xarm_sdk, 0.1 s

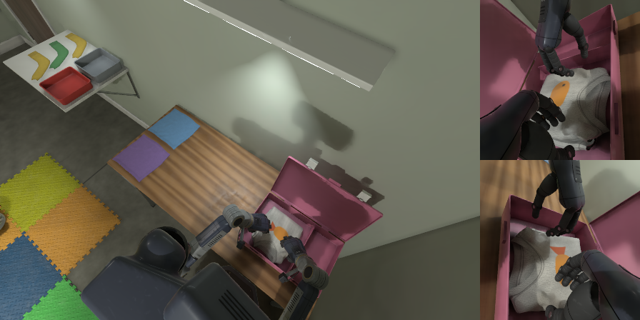R 389 -88 73, 4 0 -100, 59 80 2, 38, tips 15 20 124, 21 73 125, 4 74 126, -13 74 122, -28 76 109. L 388 62 73, 3 0 -100, -60 80 -2, 38, tips 15 -20 124, 21 -73 126, 4 -73 125, -13 -74 122, -27 -76 110. Base. Camera 105 31 1161, 42 25 -87, 59 -80 6
right.set_servo_cartesian([388.9, -88.2, 73.0, 178.9, 1.8, 143.6])
right.set_gripper_position(339)
right.move_thumb(15.2, 20.2, 124.2)
right.move_index(21.0, 73.3, 125.1)
right.move_middle(4.0, 73.7, 125.6)
right.move_ring(-12.9, 73.8, 122.0)
right.move_little(-27.5, 75.6, 109.4)
left.set_servo_cartesian([388.3, 62.0, 72.8, -178.7, 1.5, -143.0])
left.set_gripper_position(339)
left.move_thumb(15.4, -20.0, 124.4)
left.move_index(20.6, -73.1, 125.8)
left.move_middle(4.3, -73.4, 125.4)
left.move_ring(-12.9, -74.1, 121.9)
left.move_little(-27.4, -76.0, 109.6)
base.move(0.0, 0.0, 0.0)

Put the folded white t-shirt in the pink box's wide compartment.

right.set_servo_cartesian([384.3, -91.0, 106.5, 178.9, 1.7, 141.1])
right.set_gripper_position(337)
right.move_thumb(14.9, 19.9, 124.2)
right.move_index(21.0, 73.2, 125.1)
right.move_middle(3.6, 74.5, 125.4)
right.move_ring(-12.8, 73.6, 121.8)
right.move_little(-27.5, 75.8, 109.4)
left.set_servo_cartesian([384.7, 70.0, 105.4, -178.7, 1.5, -140.5])
left.set_gripper_position(340)
left.move_index(20.7, -72.7, 125.4)
left.move_middle(4.0, -73.7, 125.2)
left.move_ring(-12.9, -73.7, 121.6)
left.move_little(-27.3, -75.7, 109.5)
base.move(-0.1, 0.2, 0.0)
